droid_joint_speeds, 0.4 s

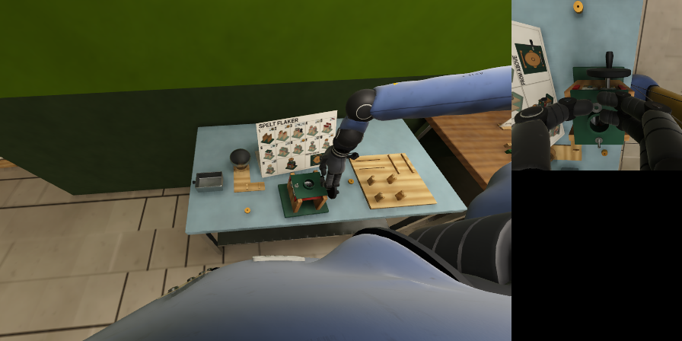R joints 98 69 -124 134 -68 -16 -21, 474 -394 184, 1 0 -100, -99 14 -1, 7, tips 0 -17 158, 15 9 159, -15 15 160. Torso joints 919. Base. Camera 124 -23 887, 53 -11 -84, -20 -98 0

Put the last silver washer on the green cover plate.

[-0.03, 0.03, -0.01, 0.00, 0.02, -0.04, -0.03, 0.97, 0.000, 0.000, 0.000, 0.000, 0.000, 0.000, 0.000, 0.000, 0.000, 0.000, 0.000, 0.000, 0.000]
